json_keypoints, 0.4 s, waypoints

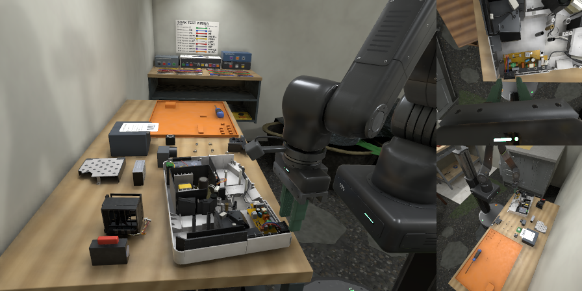R 392 132 56, 0 0 -100, 15 -99 0, 31. Camera 566 523 379, -7 -91 -41, -100 6 5
{"arm": {"points": [391.7, 132.1, 176.0, 387.6, 156.7, 55.9, 395.5, 106.8, 56.0]}}

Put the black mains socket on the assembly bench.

{"arm": {"points": [389.6, 130.2, 170.0, 385.6, 154.9, 49.9, 393.3, 104.8, 50.0]}}
